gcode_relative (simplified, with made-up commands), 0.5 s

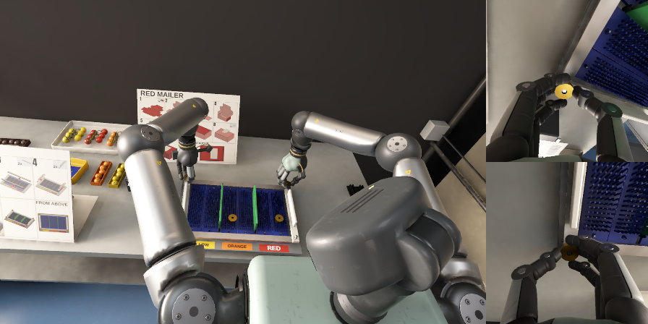R 628 -69 43, -8 0 -100, -14 99 1, 22, tips 0 -16 143, 23 7 142, 0 23 147, -23 8 142. L 627 328 41, -9 0 -100, -92 -37 9, 22, tips 0 16 143, 23 -4 141, 0 -24 147, -23 -5 141. Base. Camera -83 214 806, 73 -9 -68, -2 -99 11

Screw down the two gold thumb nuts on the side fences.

T1 G91 G1 X-1.7 Y0.5 Z0.0 A-4.2 B-1.8 C-55.8 S6.6
T1 M100 (thumb) 0.0 -7.7 7.6
T1 M100 (index) 0.0 3.3 2.6
T1 M100 (middle) 0.0 -0.2 0.9
T1 M100 (ring) 0.0 3.1 2.6
T2 G91 G1 X1.0 Y2.1 Z0.0 A-4.4 B-2.1 C-55.6 S7.3
T2 M100 (thumb) 0.0 10.2 9.1
T2 M100 (index) 0.0 -4.4 3.1
T2 M100 (middle) 0.0 -4.7 3.3
T2 M100 (ring) 0.0 -3.7 2.9
